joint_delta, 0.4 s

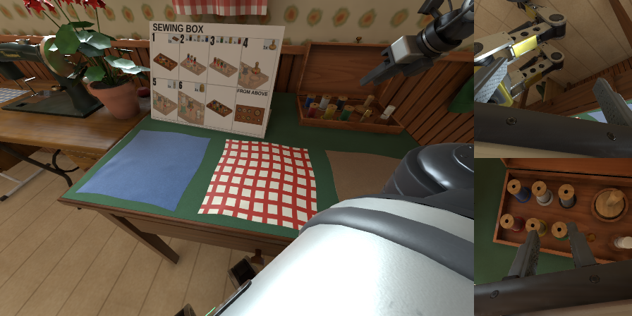R joints 80 123 -64 101 -81 70 4, 272 -637 932, 55 -20 -81, -40 -92 -4, 35. L joints 69 118 -50 134 133 -94 -81, 191 334 893, -8 -36 -93, 97 -23 0, 110. Torso joints 230. Base. Head -35 46. Camera 106 -46 1104, 57 -40 -72, -57 -82 0

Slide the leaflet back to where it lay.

R516506487513512482483500 B500500500
